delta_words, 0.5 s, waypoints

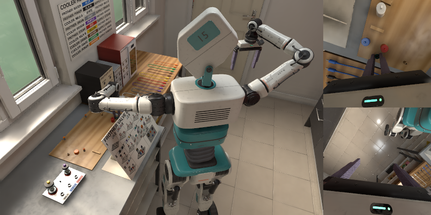R 518 739 1267, 0 100 0, -98 0 -19, 128. L -280 1135 1219, 0 100 0, -99 0 -14, 18. Base. Camera 1156, 2 65 76, 100 -3 0

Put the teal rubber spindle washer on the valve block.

R up 1 L up 32 near 1 ccw 1 close 8 B500500500
